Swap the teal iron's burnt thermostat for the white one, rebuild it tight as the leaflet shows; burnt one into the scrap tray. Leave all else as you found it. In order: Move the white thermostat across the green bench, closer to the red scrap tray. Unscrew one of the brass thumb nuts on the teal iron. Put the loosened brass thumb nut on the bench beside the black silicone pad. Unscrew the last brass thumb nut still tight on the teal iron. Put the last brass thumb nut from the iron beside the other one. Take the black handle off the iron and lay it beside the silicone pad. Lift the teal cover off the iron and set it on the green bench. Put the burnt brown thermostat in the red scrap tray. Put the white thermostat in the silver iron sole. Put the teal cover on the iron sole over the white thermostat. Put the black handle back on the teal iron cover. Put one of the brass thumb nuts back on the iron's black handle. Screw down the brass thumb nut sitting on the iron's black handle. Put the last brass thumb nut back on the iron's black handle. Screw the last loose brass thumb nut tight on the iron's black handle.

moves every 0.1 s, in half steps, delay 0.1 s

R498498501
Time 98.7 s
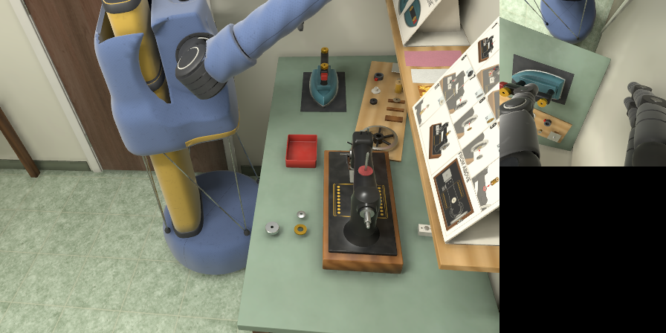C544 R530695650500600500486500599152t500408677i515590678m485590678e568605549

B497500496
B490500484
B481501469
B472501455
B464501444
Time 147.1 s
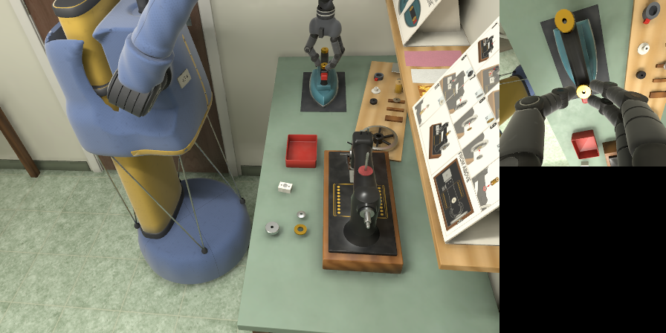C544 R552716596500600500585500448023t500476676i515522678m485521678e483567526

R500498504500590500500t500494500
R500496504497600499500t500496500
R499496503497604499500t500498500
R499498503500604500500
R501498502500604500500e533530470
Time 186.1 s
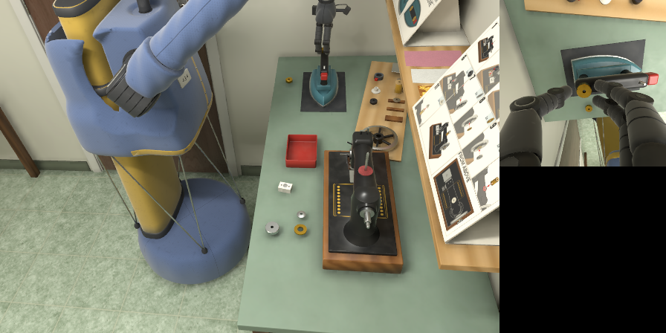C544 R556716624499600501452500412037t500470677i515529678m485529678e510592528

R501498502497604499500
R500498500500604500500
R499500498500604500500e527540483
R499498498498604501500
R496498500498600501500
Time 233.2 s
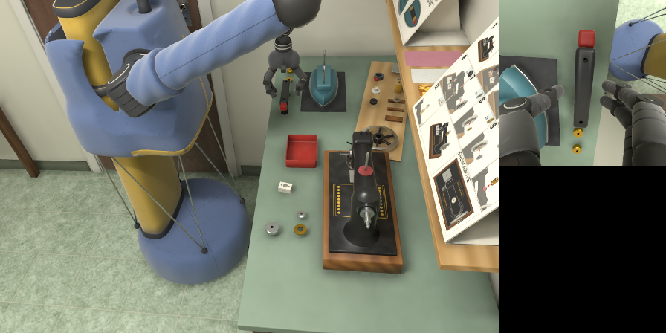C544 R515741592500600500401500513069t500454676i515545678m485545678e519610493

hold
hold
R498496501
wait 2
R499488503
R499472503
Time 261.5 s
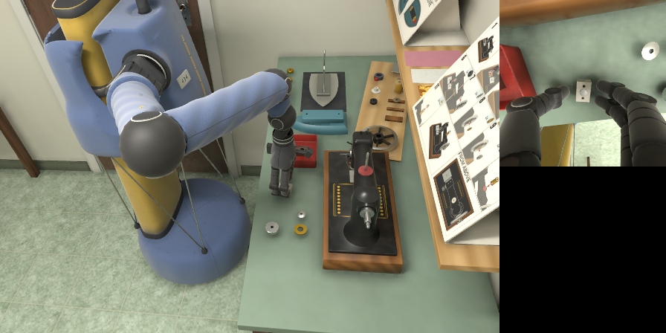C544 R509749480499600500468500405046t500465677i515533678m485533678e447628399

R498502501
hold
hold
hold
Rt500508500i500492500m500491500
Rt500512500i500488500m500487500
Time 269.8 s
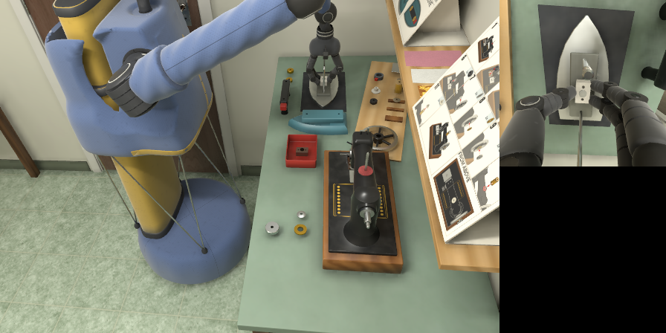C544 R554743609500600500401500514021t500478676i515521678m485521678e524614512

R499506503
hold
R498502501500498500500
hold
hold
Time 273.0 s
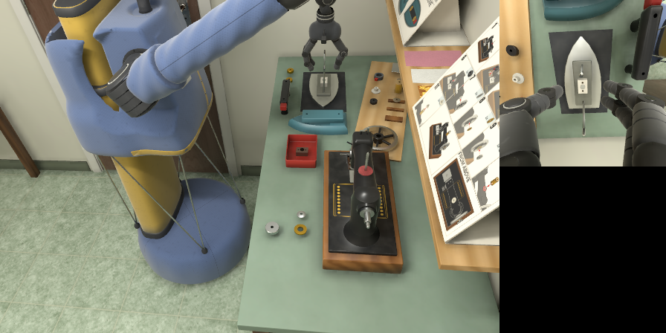C544 R552720600501600501405500532070t500453676i515546678m485546678e515602498

R484478401498564501500e478504402
R485492394498568501500e476508402
R484498396498568501500e460488414
R483502402498568501500e459488420
R482506405498570501500e466508417
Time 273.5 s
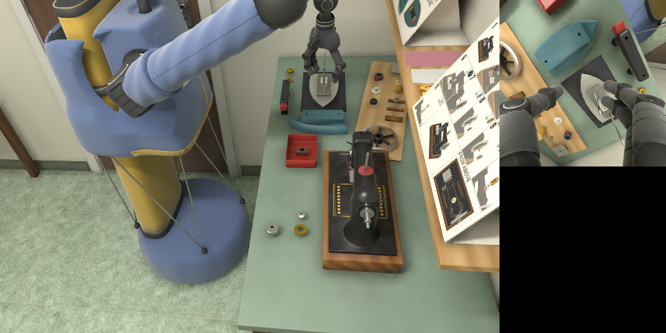C544 R549716573501600501441500581070t500453676i515546678m485546678e505600473

R485522420499570503500e482530424
R489542438499568503500e499542442
R493550462498560501500
R495546482497546499500
R497534495497530499500
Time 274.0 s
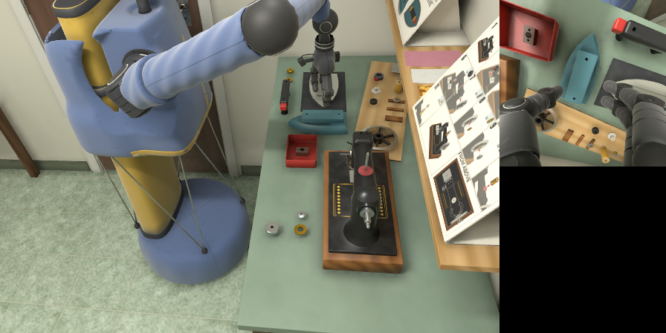C544 R546726555500600501497499600070t500453676i515546678m485546678e505609459

R497524499500520500500
R498516501500512500500
R500508500500506500500
R499504503500504500500
R499502503
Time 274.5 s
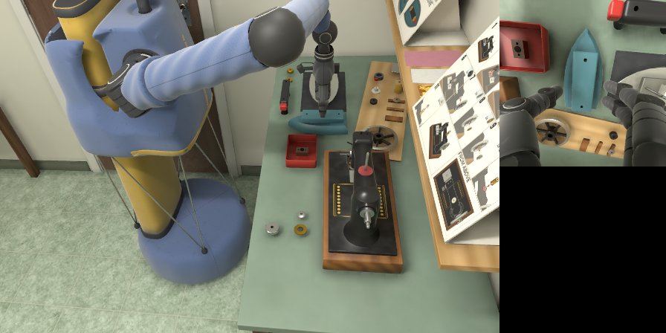C544 R546731555500600500512500599070t500453676i515546678m485546678e507613458

hold
hold
hold
R498512501
R499528503
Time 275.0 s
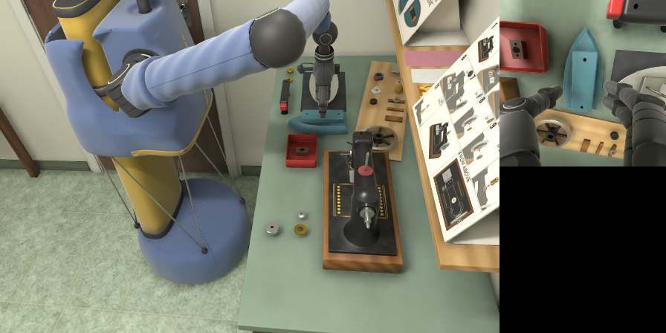C544 R546733555500600500513500599070t500453676i515546678m485546678e507614458

R499536503e514520503
R500532504
R499524503499502498500
R498516504
R499510503
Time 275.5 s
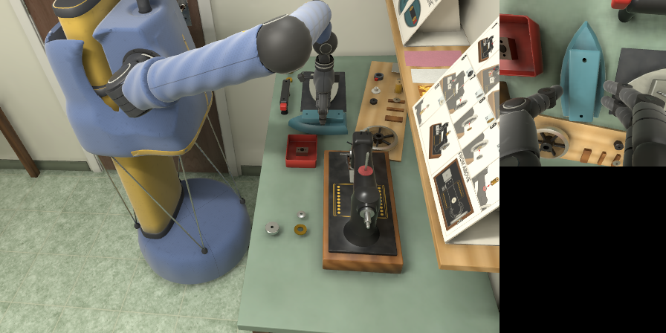C544 R546741555500600500513500599070t500453676i515546678m485546678e510618459

R499506503
hold
R498500501
R498500501
hold
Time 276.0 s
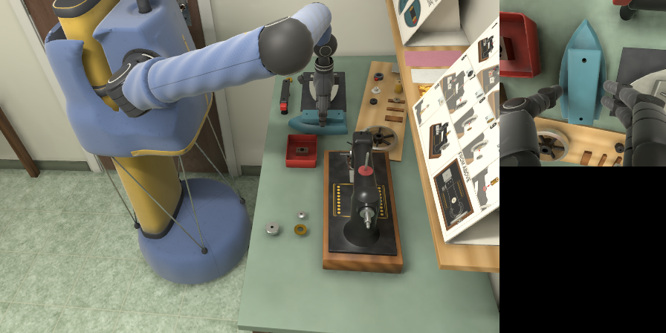C544 R546742555500600500513500599070t500453676i515546678m485546678e511619459

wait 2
Rt500508500i500491500m500492500
Rt500512500i500488500m500488500
Rt500511500i500488500m500488500
Rt500510498i500492498m500492499
Rt500523493i500483495m500483496
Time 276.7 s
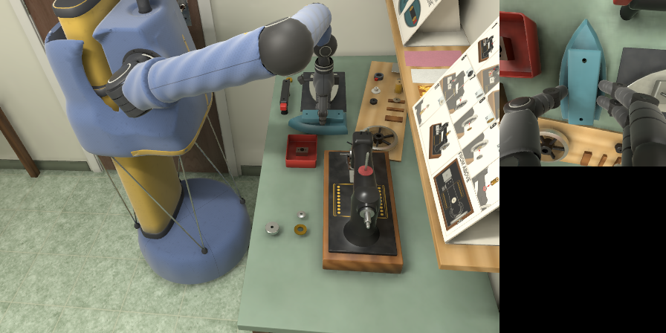C544 R546742555500600500513500599049t500463677i515535678m485535678e511619459

Rt500525492i500481495m500482495
Rt500525492i500481495m500481495
hold
R498490504t500523493i500482496m500482496
R498480504t500522494i500483496m500483496
R498464504t500521494
R498450504t500520494i500484496m500484496
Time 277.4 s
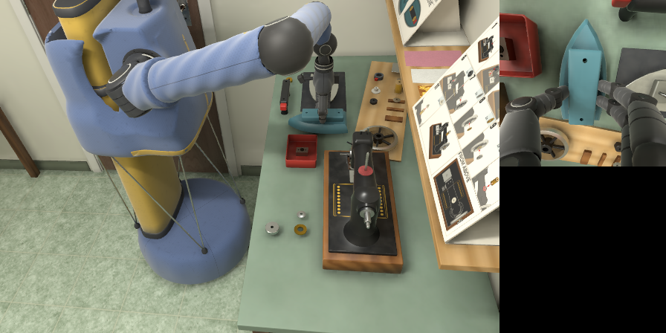C544 R546739555500600500513500599046t500466676i515534678m485534678e510617459

R497444502t500519494i500485496m500485496e481472496
R498450501t500518495m500486497e482474497
R501464502t500517495i500486497e487482499
R499482503e496496498
Re501502497
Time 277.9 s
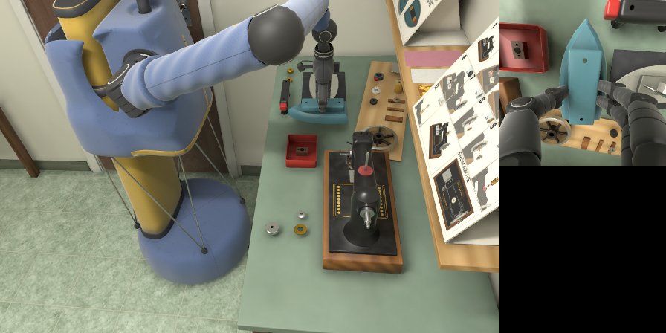C544 R546730555500600500513500599046t500466676i515534678m485535678e506612459

hold
hold
R498476501500490500500t500516496i500487497m500487497
R498456501500480500500
R498436504500472500500e475462502
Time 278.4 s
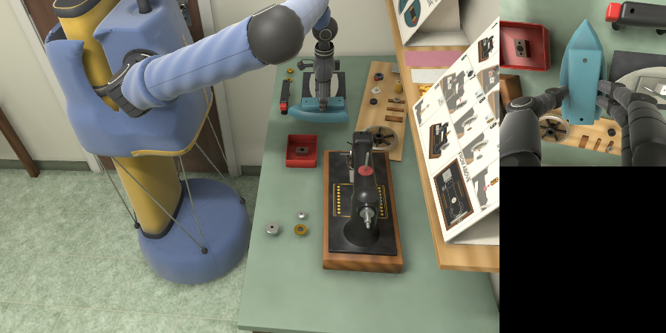C544 R546726555500600500506500600047t500465676i515534678m485535678e504610459

R500424507500464500500t500515496e472454508
R502410518500450500500e470446519
R504404533498438501500e473440536
R508414561498430501500e486442561
R512432587500428500500e501452580
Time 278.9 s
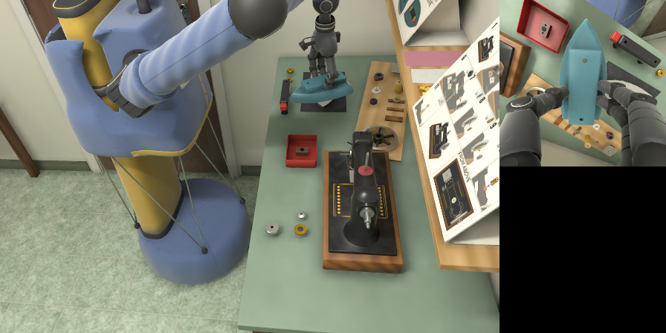C544 R547704562500600500458500591047t500465676i515534678m485535678e498594467

R515460602500432500500e516466592
R515478606500438500500e523478597
R515490609500442500500e525486600
R514494605502446499500e522490595
R511494595502452499500t500514496i500488497m500488497e517492586
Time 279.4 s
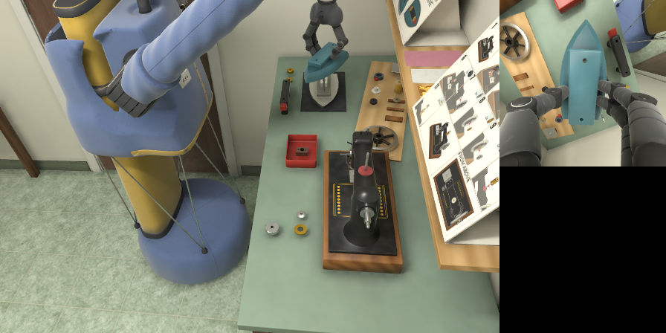C544 R551699590499600500415499552047t500465676i515534678m485535678e502588494

R506492584501458497500e512494575
R504494566501468497500e509498558
R504496552502476499500t500515496e506498546
R505500537502480499500
R503506527502482499500
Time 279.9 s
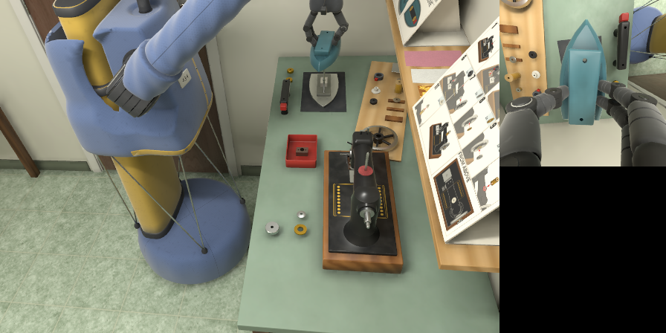C544 R553699606500600500403500525047t500465676i515534678m485535678e504586510

R500510519500484500500
R500512512500488500500
R499508506502492499500
R498506501502494499500
R498500501
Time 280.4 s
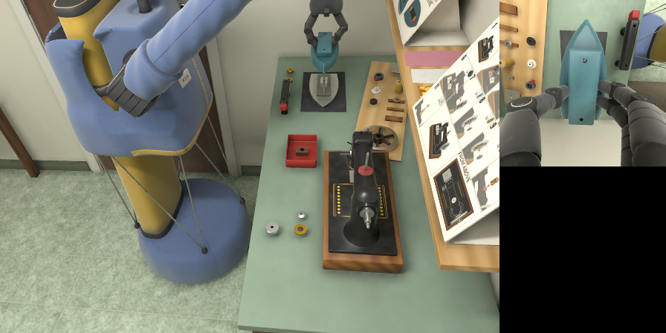C544 R554703609500600501401500515047t500465676i515534678m485535678e506587512

R499498503
hold
R498496501
hold
hold
R499504503
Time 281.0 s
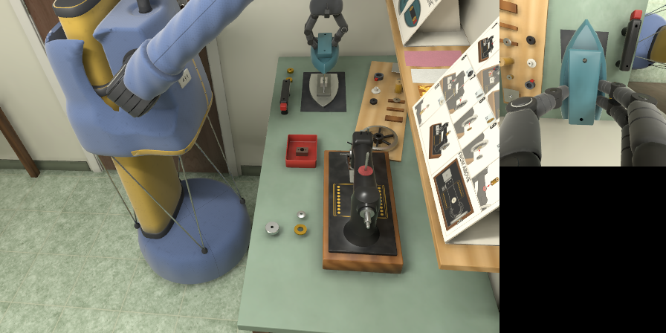C544 R554703609500600501401500514047t500465676i515534678m485535678e506588511

R499512503
R499518503
R498518504
R498514504
R498510504
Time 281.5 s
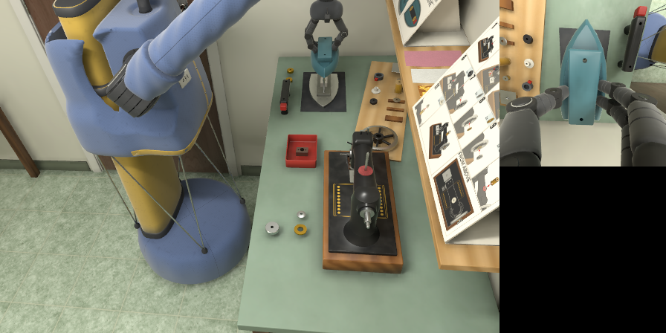C544 R554708609500600501401500514047t500465676i515534678m485535678e508591512

R497508502
R498508501
R498506501
R499504503
hold
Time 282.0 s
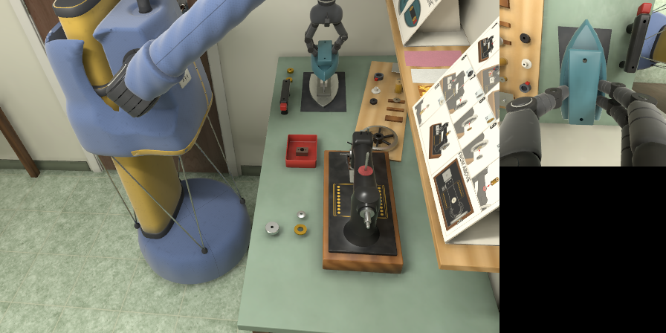C544 R554712609500600501401500514047t500465676i515534678m485535678e510592512

hold
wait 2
R499500503
R498504501
R498506501e503502508
R499502503
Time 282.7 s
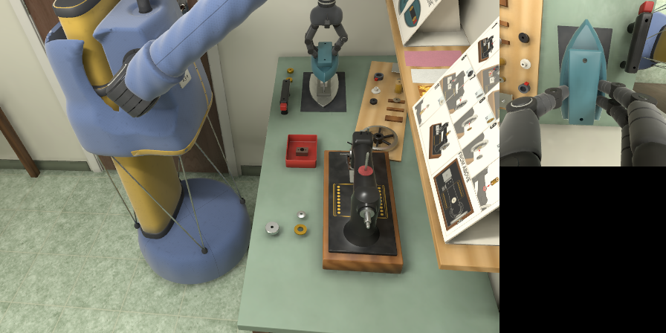C544 R554713609500600501401500514047t500465676i515534678m485535678e510593512

R498498504
hold
R495498503
R494498502
R496500500
R499500498
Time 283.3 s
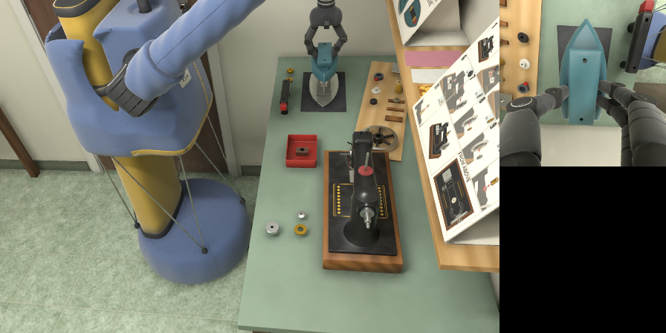C544 R554713609500600501401500514047t500465676i515534678m485535678e510593512

hold
R502492499
R502494503
hold
R499496506
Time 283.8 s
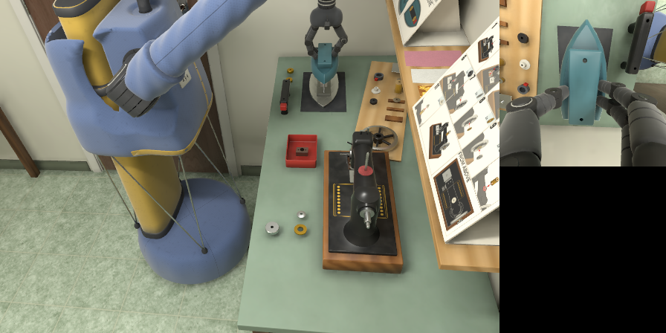C544 R554714609500600501401500514047t500465676i515534678m485535678e510593512

R497498502
R497502502
R498502504
R499500503
hold
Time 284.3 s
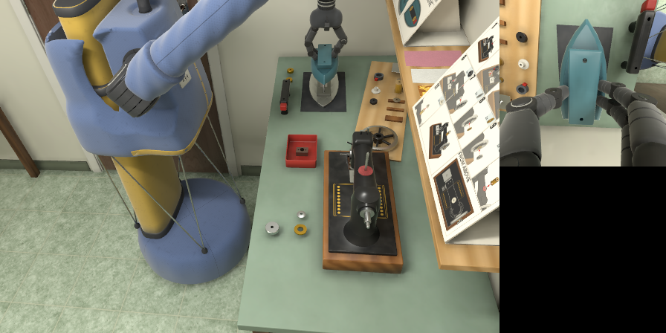C544 R554715609500600501401500514047t500465676i515534678m485535678e511594512

hold
hold
R497508502
R497522502
R499536503
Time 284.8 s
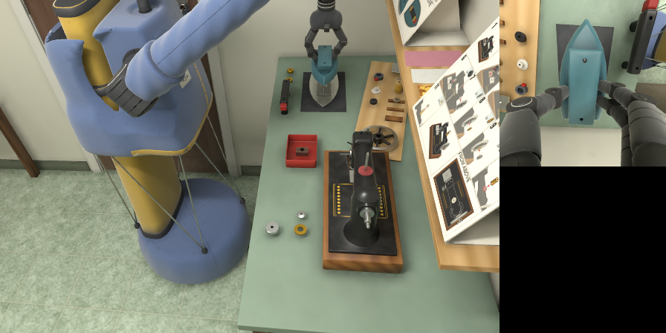C544 R554718609500600501401500514047t500465676i515534678m485535678e512595512

R501546502
R500554500
R500554500e521532508
R497548499e517526508
R497538499
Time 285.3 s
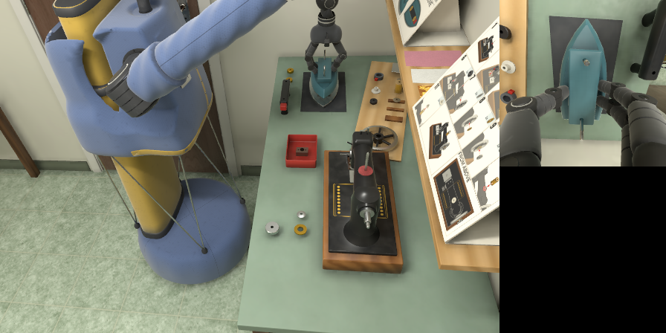C544 R554733609500600500401500514047t500465676i515534678m485535678e518603514

R496526500
R497518502
R498510501
R498504501
hold
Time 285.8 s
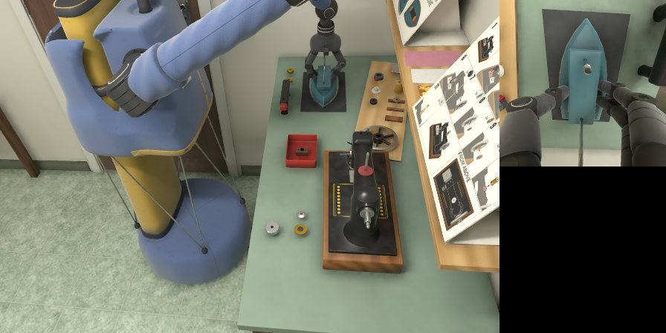C544 R554738609500600501401500514047t500465676i515534678m485535678e520606514

R497500502
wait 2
R498502501t500508498i500494499m500493499
Rt500500499i500499500m500499500
Rt500499500i500501500m500502500
Rt500498500i500503500m500503500
Rt500497500i500504500m500504500
Rt500492500i500508500m500508500
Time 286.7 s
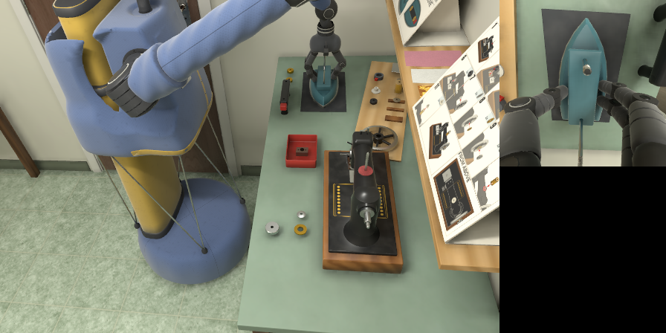C544 R554739609500600501401500514053t500462676i515537678m485537678e520607514

Rt500491500i500509500m500508500
hold
Ri500503500
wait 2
R499496503
hold
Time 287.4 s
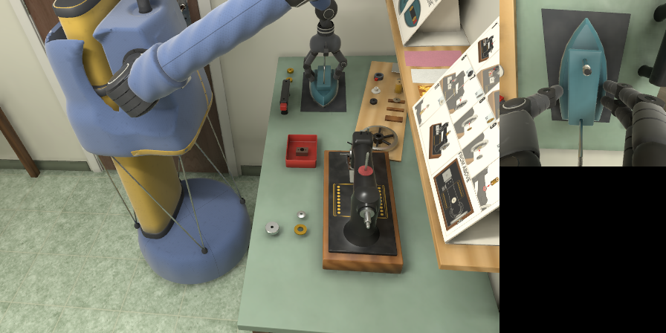C544 R554739609500600501401500514069t500453676i515545678m485545678e520607514

hold
R497488502
R497470502
R498450501
R498430501
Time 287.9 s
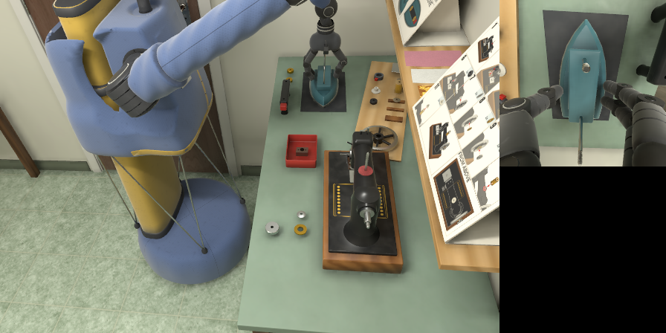C544 R554735609500600501401500514069t500453676i515545678m485545678e518604513

R494418502e468454499
R486412497498500501500
R467422490
R445444476
R426466466
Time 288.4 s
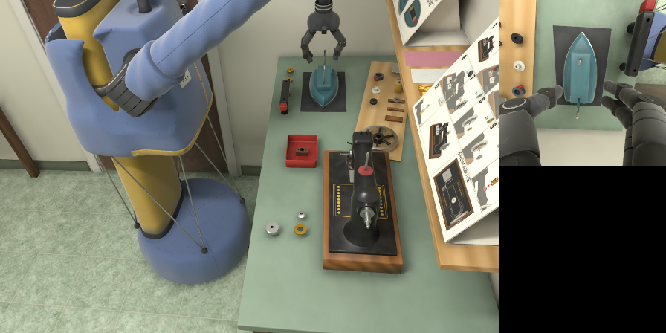C544 R549714607500600500401500514069t500453676i515545678m485545678e509592507

R413482460
R406496460e477486446
R399508460498498501500
R405526463
R423548468
